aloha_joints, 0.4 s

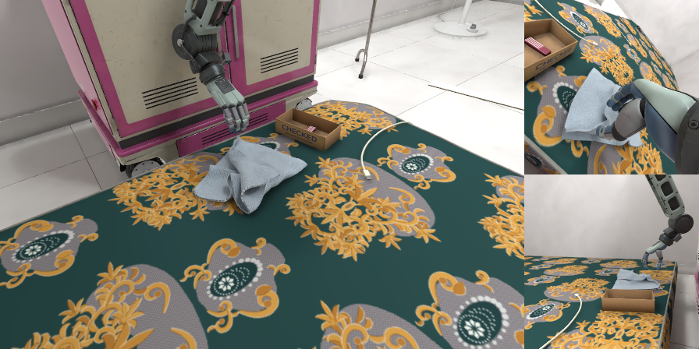R joints 117 90 -30 102 -50 -67 17, -105 -453 95, 0 -2 -100, 16 -99 1, 36, tips 12 15 105, 17 63 105, 4 64 105, -10 64 102, -23 66 92. Camera -454 -1074 507, 43 64 -64, 81 -59 -3
[2.039, 1.563, -0.522, 1.779, -0.878, -1.164, 0.298, 0.45, 0.012, 0.015, 0.105, 0.017, 0.063, 0.105, 0.004, 0.064, 0.105, -0.010, 0.064, 0.102, -0.023, 0.066, 0.092]

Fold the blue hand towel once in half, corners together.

[2.011, 1.511, -0.419, 1.841, -0.546, -1.030, 0.380, 0.45, 0.013, 0.015, 0.105, 0.017, 0.064, 0.105, 0.004, 0.064, 0.105, -0.011, 0.063, 0.102, -0.023, 0.065, 0.092]
